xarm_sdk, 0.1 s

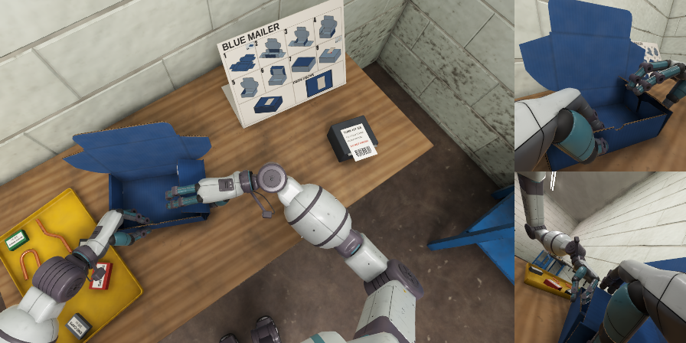R 560 -69 97, 19 70 -68, 18 66 73, 119, tips 23 -18 151, 30 122 155, 6 123 154. L 564 82 57, -9 -58 -81, -95 31 -11, 0, tips 22 -47 153, 30 -64 155, 5 -63 154. Base. Camera 286 -161 978, 30 -13 -94, -41 -91 0
right.set_servo_cartesian([560.4, -68.9, 97.4, 133.2, 0.0, 164.5])
right.set_gripper_position(850)
right.move_thumb(22.7, -17.7, 150.6)
right.move_index(30.2, 122.1, 154.6)
right.move_middle(5.9, 122.8, 154.3)
left.set_servo_cartesian([563.9, 81.8, 57.0, -172.2, -34.9, -112.4])
left.set_gripper_position(0)
left.move_thumb(21.7, -46.5, 152.5)
left.move_index(29.7, -64.0, 154.7)
left.move_middle(5.2, -62.7, 153.7)
base.move(0.0, 0.0, 0.0)

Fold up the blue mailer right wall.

right.set_servo_cartesian([561.2, -67.2, 96.3, 133.7, -0.1, 164.5])
right.set_gripper_position(780)
right.move_thumb(21.7, -7.7, 153.6)
right.move_index(29.2, 120.6, 155.6)
right.move_middle(5.8, 121.8, 154.4)
left.set_servo_cartesian([562.6, 80.2, 52.0, -172.5, -34.9, -112.4])
left.move_thumb(21.9, -74.4, 140.6)
left.move_index(28.6, -43.5, 144.9)
left.move_middle(6.3, -54.4, 149.4)
base.move(0.1, 0.0, 0.0)
